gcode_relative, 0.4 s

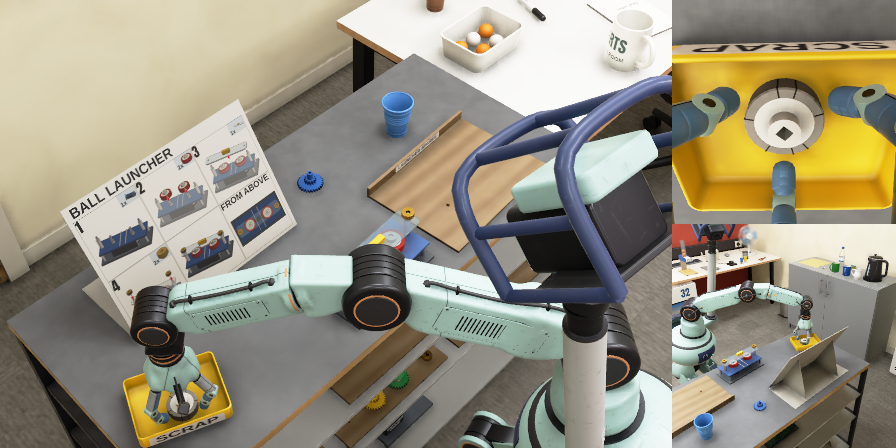R 573 329 32, 0 0 -100, 94 34 0, 65, tips 0 -41 146, 35 20 146, -35 20 146. Base. Camera -67 864 1367, 34 -58 -75, -87 -49 -2

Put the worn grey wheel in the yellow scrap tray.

G91 G1 X-10.1 Y-5.7 Z69.4 A0.0 B0.0 C0.0 S69.4
M100 (thumb) 0.0 -1.3 0.0
M100 (index) 1.6 0.7 0.0
M100 (middle) -1.3 1.0 -0.1
